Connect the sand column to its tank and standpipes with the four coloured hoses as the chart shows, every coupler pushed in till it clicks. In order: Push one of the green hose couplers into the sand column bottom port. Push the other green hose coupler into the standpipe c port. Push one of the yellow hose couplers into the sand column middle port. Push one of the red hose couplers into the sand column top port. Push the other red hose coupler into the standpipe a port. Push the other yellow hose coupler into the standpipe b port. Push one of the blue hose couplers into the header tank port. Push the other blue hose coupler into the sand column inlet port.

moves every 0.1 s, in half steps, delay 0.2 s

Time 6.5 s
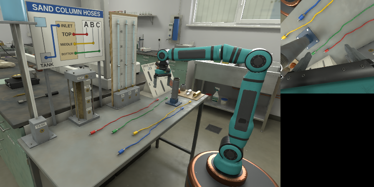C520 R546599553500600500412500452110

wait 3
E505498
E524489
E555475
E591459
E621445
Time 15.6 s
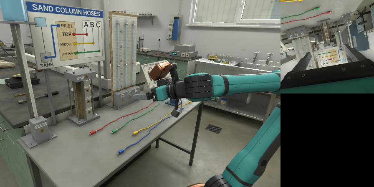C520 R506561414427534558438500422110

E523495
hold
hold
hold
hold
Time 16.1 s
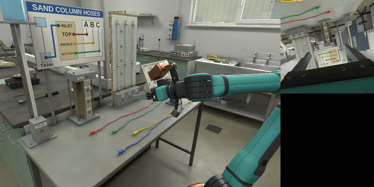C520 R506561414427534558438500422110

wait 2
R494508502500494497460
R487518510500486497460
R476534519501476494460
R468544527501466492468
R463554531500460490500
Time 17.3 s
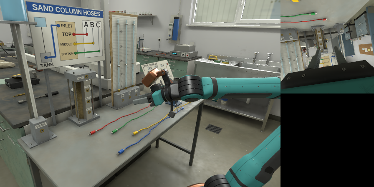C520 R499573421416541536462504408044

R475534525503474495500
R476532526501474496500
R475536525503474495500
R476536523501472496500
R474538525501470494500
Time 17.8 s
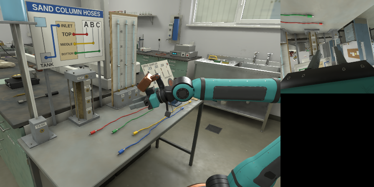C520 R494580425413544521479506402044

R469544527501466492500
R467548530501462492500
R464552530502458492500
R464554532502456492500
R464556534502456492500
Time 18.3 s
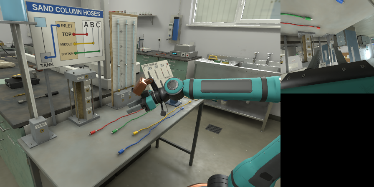C520 R489588430413548504499507400044

R464556535501456492500
R466558535501456492500
R468558536500456490500
R469560537501456490500
R470558536501456490500
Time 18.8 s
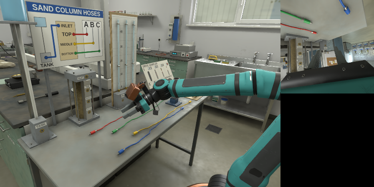C520 R482599437418553481527507404044

R472558536500456489500
R474558536501456489500
R471558536501456489500
R471558538502456489500
R470558538501456488500
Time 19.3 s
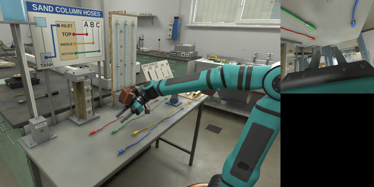C520 R476610443430559459553505416044

R471556536502458488500
R476548532501464490500
R481538527500470492500
R489522518
hold
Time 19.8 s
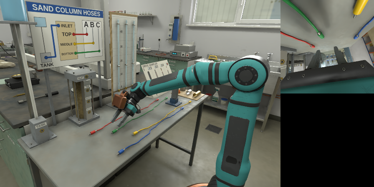C520 R471622450448563443575501433044

R500504503
R502500499500498500500
hold
hold
R502502499
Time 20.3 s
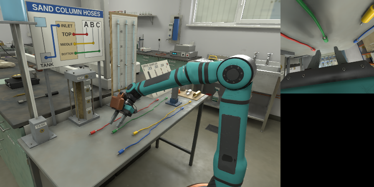C520 R469625453454564439580500440044

R502508499
R504516499501498502500
R504522499
R504526499
R503528500500498500500
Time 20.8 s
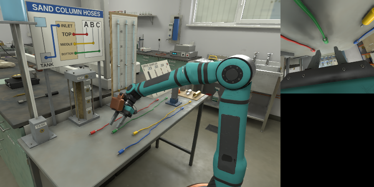C520 R469626453455564438580500441044

R503528500
R504528499500496500500
R504524499
R504518499
R502512499
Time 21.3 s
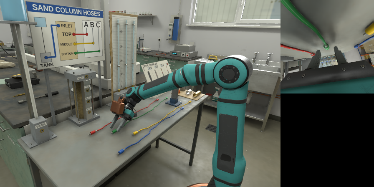C520 R470632453455564438581500442044

hold
hold
R502498499
hold
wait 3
R503496498
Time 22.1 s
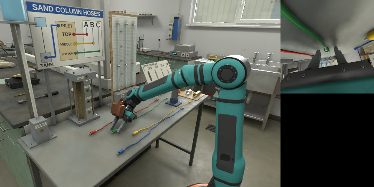C520 R470634453456564438582500442044

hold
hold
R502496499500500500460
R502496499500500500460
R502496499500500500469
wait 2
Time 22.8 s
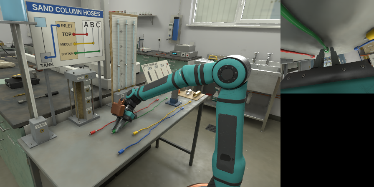C520 R470634453456564438582500442014

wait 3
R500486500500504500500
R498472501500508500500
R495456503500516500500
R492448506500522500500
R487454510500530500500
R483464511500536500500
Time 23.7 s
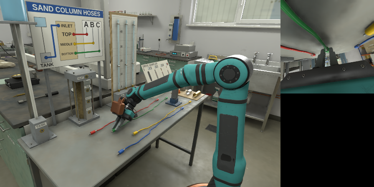C520 R470631453454564439580500440014

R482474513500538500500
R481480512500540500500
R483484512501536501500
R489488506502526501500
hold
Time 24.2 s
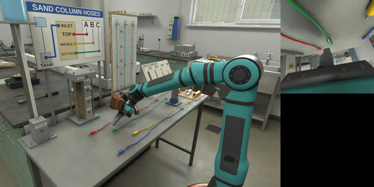C520 R467625455443565450565499424000

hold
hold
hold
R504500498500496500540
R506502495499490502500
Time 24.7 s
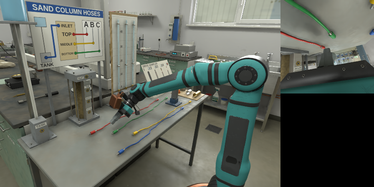C520 R465623456437565457556500417000

R511508491499480502500
R516512487499474502500
R521514485500466500500
R522516485500464500500
R522516484500462500500
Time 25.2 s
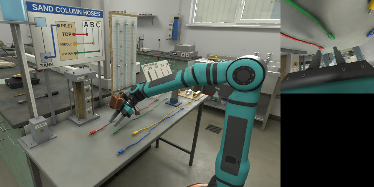C520 R466624455440564452562500422040

R519514485500464500500
R517512486500470500500
R515510490500476500500
R509506493500484500500
hold
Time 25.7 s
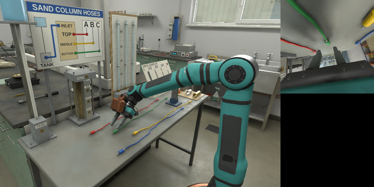C520 R470628452452564440578500438040

hold
hold
hold
hold
hold
hold
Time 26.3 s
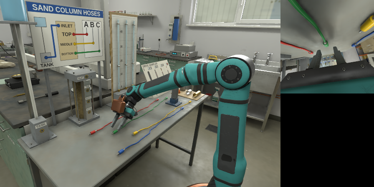C520 R471629452457564437582500443040

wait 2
R502502499
R502508499
R502516499
R503522501500502500500
R503522501
R503518501
R502512499
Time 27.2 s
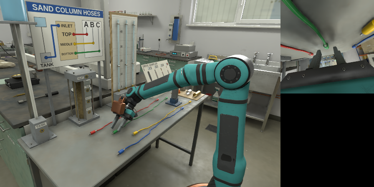C520 R471632452456564437582500443040

hold
R502504499
R502504499
hold
R502502499
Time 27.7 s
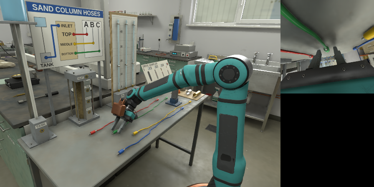C520 R471634452456564437582500443040

hold
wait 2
R502500499
R502502499
hold
hold
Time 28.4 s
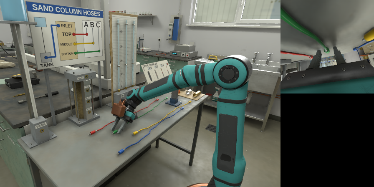C520 R471634452456564437582500443040

hold
R500500500500500500460
hold
hold
hold
hold
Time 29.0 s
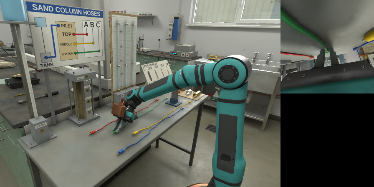C520 R471635452456564437582500443015

hold
R502498499
R502494499
R502490499
R502484499
R502478499
R502474499
R502472499
R502472499
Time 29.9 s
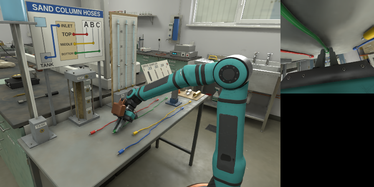C520 R471633452456564437582500443014

R502474499
R502478499
R502484499
hold
hold
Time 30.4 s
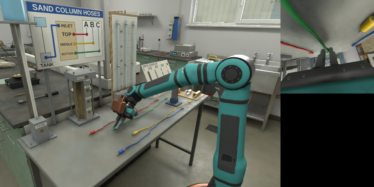C520 R471629452456564437582500443014

hold
hold
R498496501500504500500
R497496502500508500500
R491494504500514500500
R489494505500520500500
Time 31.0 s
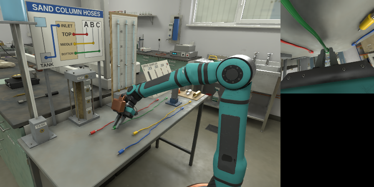C520 R471627452456564437582500442014

R486494508500526500500
R485494510500530500500
R482494510501532502500
R480492510501532501500
R480492511501532501500
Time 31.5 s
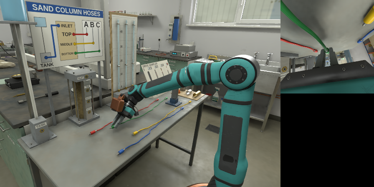C520 R468627453447564444573499431014

R482490511500534500500
R482492511500534500500
R481492511500534500500
R480492510502532501500
R481492511502532501500
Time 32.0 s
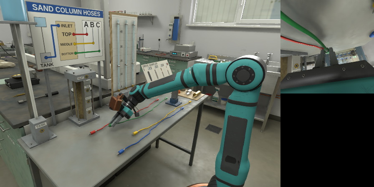C520 R464626456436564458555499416014

R482492510502532501500
R483492511500534500500
R481492511500534500500
R482492512500534500500
R480492512500532500500
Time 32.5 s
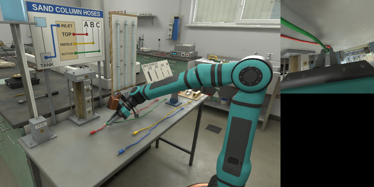C520 R461625458429564471538500408014

R482492511500532500500
R480492511501532502500
R481492510501534502500
R482492511502534502500
R482492509500532500500
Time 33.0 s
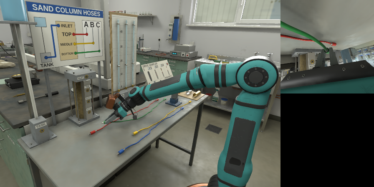C520 R457624460425564486518500402014

R483492512500532500500
R481492511500532500500
R482492511500534500500
R482492510500534500500
R481492511500534500500
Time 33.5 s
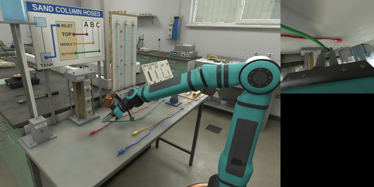C520 R453623462424564504495500400014

R481492512500532500500
R481490511500532500500
R482490512502532502500
R482490510500532502500
R480492510501532502500
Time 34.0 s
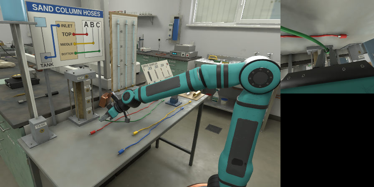C520 R449622464426565518476499403014

R480492510501532502500
R482492509500532500500
R483490511500532500500
R483490512500532500500
R484490513501532502500
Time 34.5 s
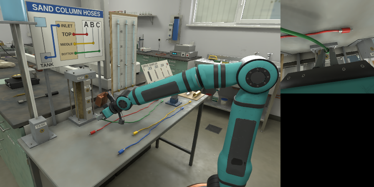C520 R446621466431565533457500410014

R484492511501530502500
R485492509501526502500
R488492508501520502500
R494494505501514502500
hold
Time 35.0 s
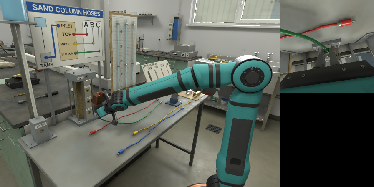C520 R442620468438565545440500420014

R501496502
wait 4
R503498500
hold
hold
R498498504
R494496508
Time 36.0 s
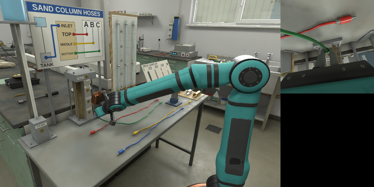C520 R441620469440564548437500422014

R487494513
R483492517
R478492521
R476492522
R480494519500500500500
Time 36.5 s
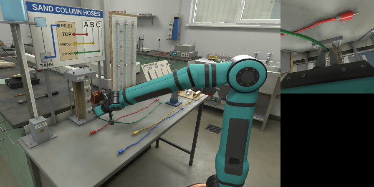C520 R439620471440564548437500423014

R483494517
R489496512
R492496509
hold
hold
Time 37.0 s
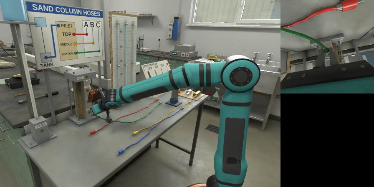C520 R435619474440564548437500422014

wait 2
R500496500
hold
R497496500
hold
R500496500
hold
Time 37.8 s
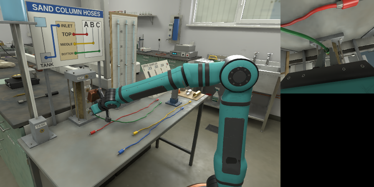C520 R435619475440564548437500422014

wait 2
R501496502
R500496503
R497496505
R497496505
R494496505
R494496505
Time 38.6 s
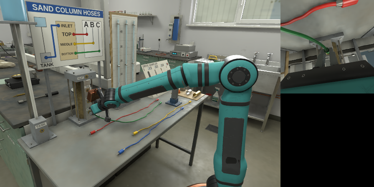C520 R434619475440564548437500422014

R494498505
R492496506
R492496506
R492496509
R494496508
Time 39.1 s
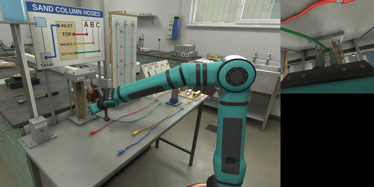C520 R433619476441565548437500423014

R494496508
hold
hold
hold
R492496506
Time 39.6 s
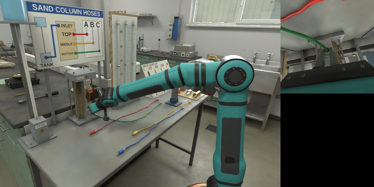C520 R432619477441565548437500423014

R491498508
hold
R492498509
R492498509
R492498509
hold
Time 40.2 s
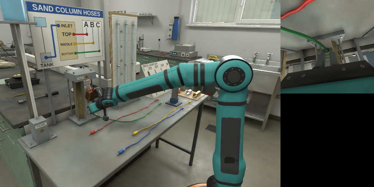C520 R431619477441565548437500423014

R492498509503500503500
hold
hold
hold
hold
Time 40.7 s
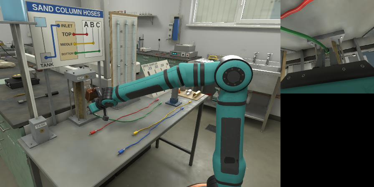C520 R431619477441565548437500423014

R490498510
hold
R489498512
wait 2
R492498509
R495498507
R498498504501500502500
R501496502
R504496499500500500500
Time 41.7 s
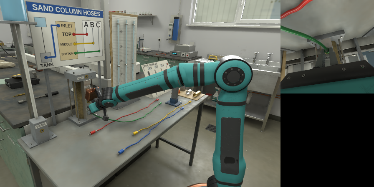C520 R431619477441564548437500423014

R506496498
hold
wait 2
R504496499500500500526
R503496500
hold
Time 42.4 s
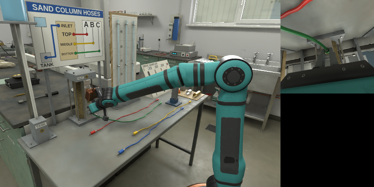C520 R431619477441564548437500422014

hold
R503498500
R507494497
R515484490
R525474483
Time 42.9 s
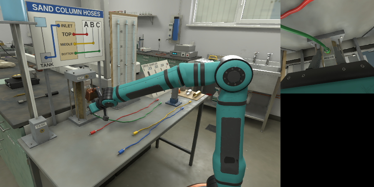C520 R431619477441564548437500422040

R533466474
R539462468
R539464468
R535470474
R525480483
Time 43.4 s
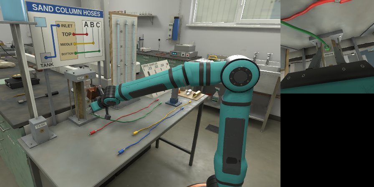C520 R435615474441564548437500422040

hold
hold
hold
hold
R513494503500504500500
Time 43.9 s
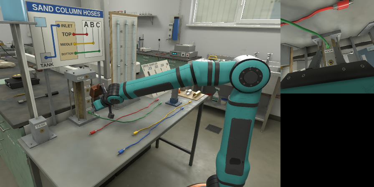C520 R439611471441564548437500422040

R525490508500510500500
R541482516500518500500
R555478522500526500500
R570474529500532500500
R580474532500538500500
R585476539500540500500
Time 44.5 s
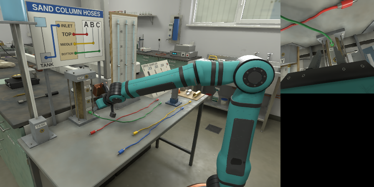C520 R445609473445565553430500428040

R588480546500542500500
R588486553500542500500
R588490559500542500500
R589492562500542500500
R591494563503542499500
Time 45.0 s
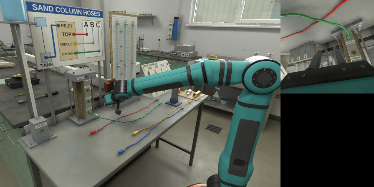C520 R462606482462565566413499451040

R590496565501542498500
R592498569501542498500
R593500571500544500500
R595502572500544500500
R594502576500542500500
